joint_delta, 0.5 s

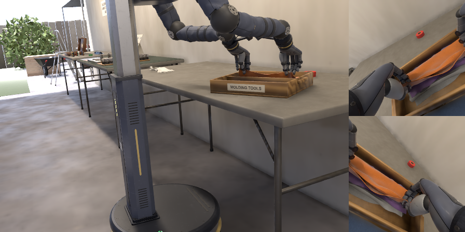R joints 15 31 -29 84 46 -43 -15, 543 -211 871, 6 7 -100, 86 51 9, 0, tips 16 42 122, 20 56 125, 4 56 124, -13 53 122, -27 55 109. L joints 23 0 -71 81 -20 -94 99, 439 -38 871, 10 1 -100, -86 -51 -9, 1, tips 15 -43 122, 21 -57 125, 4 -59 124, -13 -54 122, -28 -56 109. Torso joints 881. Base. Camera -381 -1416 1086, 30 92 -25, 94 -33 -8

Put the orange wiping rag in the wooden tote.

R471513501498515530482501t501510496i500493498m500499500r500500500l500500500 L481484487468482516524499t502491497i500509497m500503499r500500500l500500500 B500500500
